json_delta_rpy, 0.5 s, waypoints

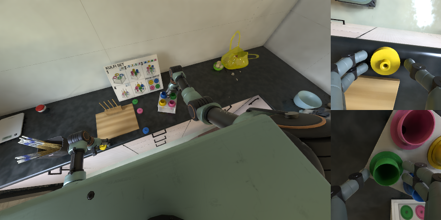R 600 -260 108, -1 1 -100, -8 100 1, 52, tips 0 -35 146, 12 34 147, -12 34 147. L 405 351 18, 1 -2 -100, -9 100 -2, 60, tips 0 39 145, 12 -38 146, -12 -38 146. Base. Head -20 61. Camera 116 -21 832, 45 -16 -88, -33 -94 0

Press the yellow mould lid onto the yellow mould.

{"right": {"position": {"x": -0.1, "y": 0.2, "z": 0.0}, "rotation": {"roll": 0.6, "pitch": 0.0, "yaw": -0.4}, "grip": 0.42, "thumb": {"thumb_x": 0.0, "thumb_y": -0.3, "thumb_z": 0.0}, "index": {"index_x": 0.0, "index_y": 0.4, "index_z": 0.1}, "middle": {"middle_x": 0.0, "middle_y": 0.3, "middle_z": 0.0}}, "left": {"position": {"x": 0.7, "y": -0.2, "z": -1.8}, "grip": 0.45, "thumb": {"thumb_x": 0.0, "thumb_y": -2.8, "thumb_z": 0.0}, "index": {"index_x": 0.0, "index_y": 3.0, "index_z": 0.0}, "middle": {"middle_x": 0.0, "middle_y": 3.0, "middle_z": 0.0}}, "base": {"forward": -0.2, "left": 0.2, "turn_left": 0.0}}
